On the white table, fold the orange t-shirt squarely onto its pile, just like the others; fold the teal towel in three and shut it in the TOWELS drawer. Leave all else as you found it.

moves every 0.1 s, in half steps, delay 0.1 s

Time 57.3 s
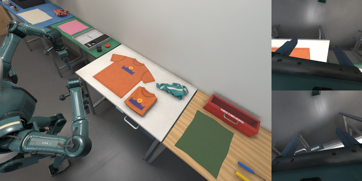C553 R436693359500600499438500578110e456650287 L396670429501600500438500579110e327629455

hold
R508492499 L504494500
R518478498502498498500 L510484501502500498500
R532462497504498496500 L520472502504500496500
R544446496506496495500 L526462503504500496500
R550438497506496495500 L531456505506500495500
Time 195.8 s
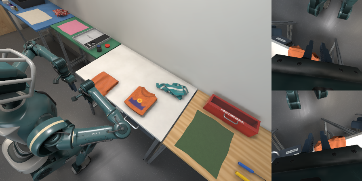C553 R435702372479596518421473555022e499665311 L409701394522596482421528555022e338658448

B474498501
B489499500
hold
hold
hold
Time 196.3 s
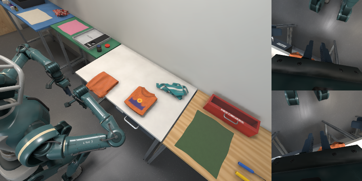C553 R431702365479596518421472555022e493665302 L405701387521596482421528555022e331658438

hold
hold
R505502506504504502503 L503502506500496496503
R509504511509510505507 L507504513497492490507
R514506519513514507500 L512506521496488484500
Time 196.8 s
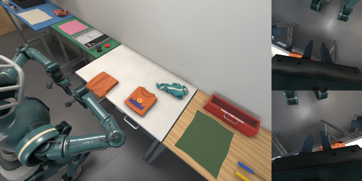C553 R431702366478596520423471557028e493666301 L405701388524595482421530553028e331659439

R516506525517518508505 L514506525496484482504
R519506526519520510500 L515506527496482480500
R520508524519520510504 L515508529496482480505
R520508524519520510500 L515508529496482480500
R521508526519520510504 L515506529494482478504
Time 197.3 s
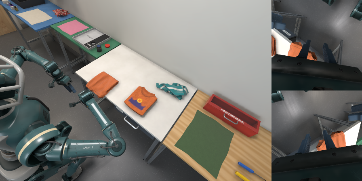C553 R436704372475589539437455563038e494670292 L409703395543589484420546539038e321663439

R521508526519520510500 L515506529494482478500
R520506524519520510505 L515506529496482480505
R520506524519520510500 L515506529496482480500
R520506524519520510504 L515506529496482478504
R518508522519520510500 L513506529496482478500
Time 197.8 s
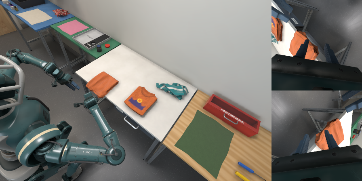C553 R441706379476577558455438564050e493675284 L413705403562578489425562523051e311669437

R518508520519522510505 L512508525494482480505
R513510515519522510500 L512510517494480480500
R507514509519520510505 L509514509496480480504
R505516506519520510500 L507514505496482478500
R505516506519520510504 L505514506496482478505
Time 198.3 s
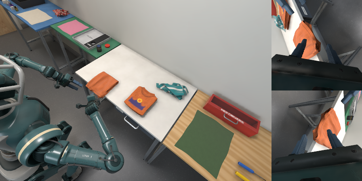C553 R445709384482563575474423558061e491680277 L416708408577564499436577508060e304674434

R505514506519520510500 L507512505496482480500
R505514506519520508505 L507512505494482480504
R505514506519520508500 L507514507494482480500
R505514506519520510504 L505514508496484480505
R504512504515516509500 L504510504498486484500
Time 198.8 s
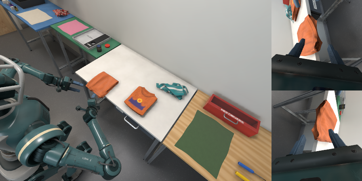C553 R446713385493547588492412547073e488689272 L417712410587549510452587494073e300684431

R502508502511510505500e483534490 L504506502499490488500e494542482
R498504504510508503500e469560489 L506502499499494488500e493568469
R500506504509508505505e444590483 L504504502497492488504e489594449
R502508504509510505500e418612480 L504504504497490488500e493614424
R504510502511512505500e394618480 L503506508499488488500e496624400
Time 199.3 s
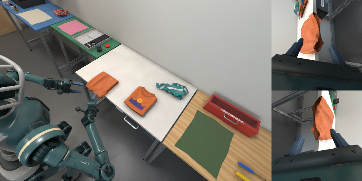C553 R446715386499538593502407538079e480705268 L418714410591538517463592489078e297700423

R506514499511514507504e374614484 L501508510499486486505e503622381
R508516501513518507500e349606493 L503508510496484484500e516618358
R506516503517520508500e321594503 L503510512496482482500e532608332
R506514501515518509500e340564508 L501512512496482482500e531576348
R504512500511514507500e390534509 L499510508499486486500e524542393
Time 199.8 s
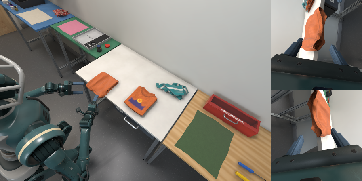C553 R448718387511526596514404525083e443734266 L419717413592527528478596482083e300732389

R502506502506508503500e442514506 L500504504499492494500e516518442
R500502500502502502503 L502502502500496498503
R500500500500500500500
L500500498
hold
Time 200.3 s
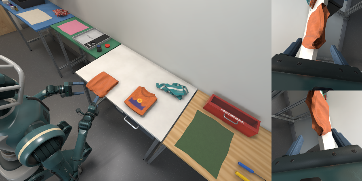C553 R449719387515523596516403520086e428738266 L419718413592522533483597480086e304737373

hold
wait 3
R500498502 L502500502
hold
hold
R500500502500500500503 L502500502500500500503
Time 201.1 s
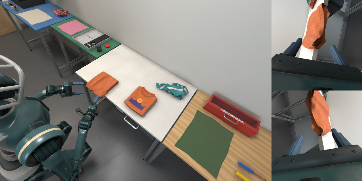C553 R449719387515523596516403520086e428738267 L419718413592523533483597480086e304737374

R501504512 L509510505e511506493
R502508524e483510528 L519522508500502500500e522510482
R504508540502502500500e478514544 L533522513e540514482
R507506550e485512556 L542514518e553514489
R509504549500500500500e495510555 L544508518
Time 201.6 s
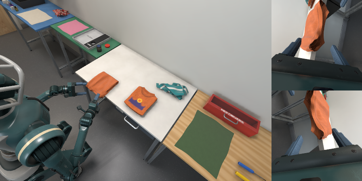C553 R449720394516522596517403519089e426740273 L424721416592522532483597480089e309739371

R508500543e501506548 L540502518
R507498531e501504536 L531500513
R504498522500500500471e501502526 L521498510500500500471
R503498512e501500514 L509496505
R500496504500500500460e501500506 L502494502500500500460
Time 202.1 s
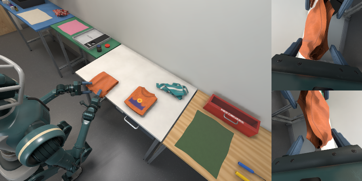C553 R451720403516522596516403519080e425742285 L433722420592522532483597480079e320741373

R500496498500500500460e500500502 L500494500500500500460
R500496498500500500464e500500502 L500496500500500500464
Re500500502
hold
R500498500
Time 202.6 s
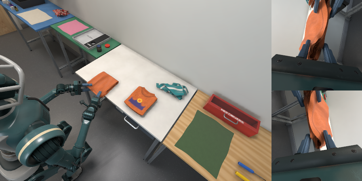C553 R451720403516522596516403520035e425742286 L433721420592522532483597480034e321741374

R500498500500500500497
R500500500500500500490
hold
R500502500500500500510
hold
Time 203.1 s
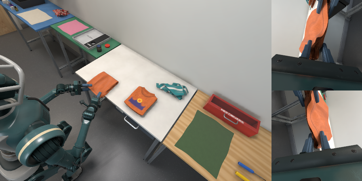C553 R451719403516522596516403519020e425742286 L433721420592522532483597480030e321741374

hold
hold
hold
R500500500500500500490 L500500500498500500490
R500500500500500500490 L500500500500500500490
R500500500500500500490 L500498500500500500490
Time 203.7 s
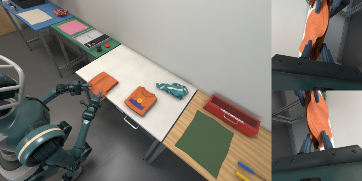C553 R451720403516522596516403519027e425742286 L433721420592523531483596480025e321741374

R500500500500500500490 L500500500500500500490
R500500500500500500491 L500500500500500500491
R500502500498500500494 L500502500500500500495
R500504500498500502495
R500506500
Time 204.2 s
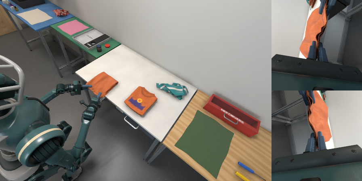C553 R451719403516521596516403519007e425742286 L433720420592522532484597480007e321741374

hold
hold
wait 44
R500500502494500503500 L500496500496500504500
R500492502490498505500 L500488502493498507500
R502482502487500509500 L502480504491498509500
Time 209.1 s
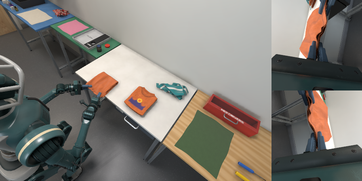C553 R451718403515522596517403520007e425742287 L433720420592523531483596480007e322741374

R504472504487500511500 L504470504489500511500
R504466504487500509500 L502468504487500511500
R504464504487500509500 L504466504487500511500
R503464506487500511500 L505466506487502511500
R505464508487500511500 L505466506487502511500
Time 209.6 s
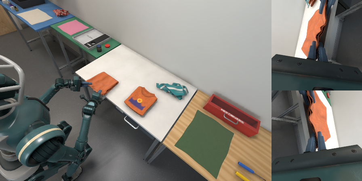C553 R452711404512535593525408531007e431740298 L434712421589535529474592469006e332740380

R507464507487500511500e520480560 L505466508487500511500
R507464507485500513500e522476564 L507464507487500513500
R507462509485500513500e542468558 L509462509485500513500
R507460511485500513500e559462551 L509462509485500513500
R509460509485500513500e565454548 L509462509485500513500e549460549
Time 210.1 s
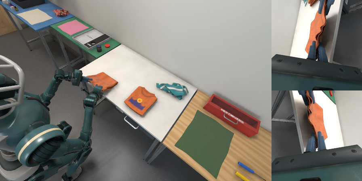C553 R454701406507548587535417543007e439734314 L435702423585548523464583458006e345734391

R509460509483500514500e563450544 L509462509483500514500e538454563
R507458509483500514500e558444543 L507462509483500514500e530446565
R505458508483500514500e554442539 L505460510483500514500e526444562
R505460506483500514500e550442535 L505460506483502516500e524440558
R504458504485500513500e545440532 L504462504483502516500e521438554
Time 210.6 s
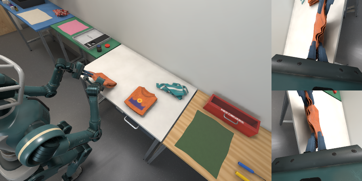C553 R456690409501562579545430555007e455720326 L438691425578561515455571445006e356721407

R502458502483500514500e541438528 L502460502483500514500e521440546
R500458500483500514500e537436527 L500458500483500514500e518438542
R498456500483500516500e533434525 L500458500483500516500e516434541
R500456500481500516500e530434523 L500458500481500516500e515434535
R500456500481500516500e526432520 L498458500481500516500e515434531
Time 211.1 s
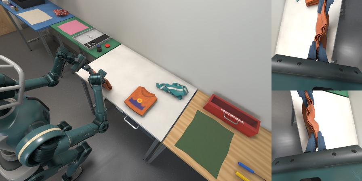C553 R456678409492573568553446565007e466703334 L438680426568573504446554436006e361703420

R498456498481500516500e524434516 L498458498481500516500e513432527
R498456498481500516500e519434514 L498458498481500516500e510434523
R498458498483500516500e517436510 L500458498483500516500e506434522
R498458498483500516500e515438509 L498460498483500514500e508436515
R498460496483500514500e513438505 L498460496483500514500e503440514
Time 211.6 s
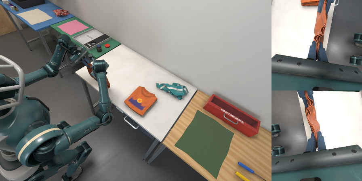C553 R456666409480582554560466573007e472684339 L438668425557582491440534428006e364685427

R498462496485500513500e512440501 L496464496483500514500e505444510
R495464494485500513500e512442497 L496464496485500513500e501444508
R491464491485500513500e510444495 L493466493485500513500e499448506
R491464489485500513500e510450495 L491466489485500512500e498452504
R489466487487500511500e504472500 L489468487485500512500e494452505
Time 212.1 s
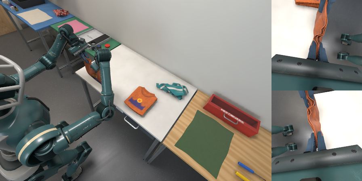C553 R455656407470586541563486576007e475668339 L436657424546586478437514424006e365669429

R488468485487500511500e505456491 L489470487487500511500e490456503
R489474487489500509500e507456489 L489474487489500509500e492462503
R493480491493500507500e503470492 L491482489491500507500e494474503
R495490494496500504500 L495490494
hold
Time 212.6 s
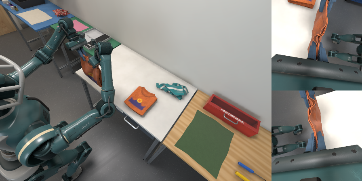C553 R452648404462587532564500577007e476657337 L434650420538587468436500423006e363658430

L500500500
hold
hold
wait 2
R500500500498500500500
B501498500
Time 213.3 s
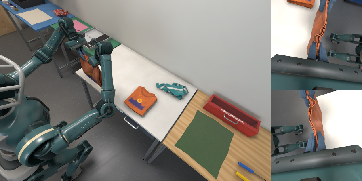C553 R452648404461587532564500577007e477657337 L433649420538586467436499423006e363658430

B501495500
B502491500
B502487500
R500500500 B503483500
B503479499
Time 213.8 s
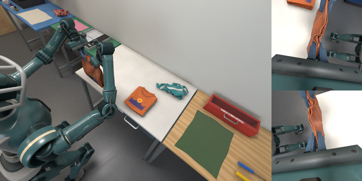C553 R455648402462587531564501577007e480656335 L437650419538586467436499423006e366658428

B503476499
B504474500
B504471500
B505469500
B505467499
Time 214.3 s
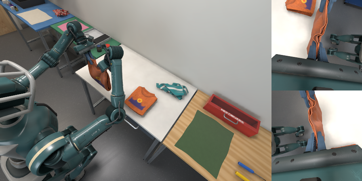C553 R466648395462587531564501577007e491656328 L448650412538586467436499423006e378658421

B505465499
B505463500
B506463500
B506463499
B506462499
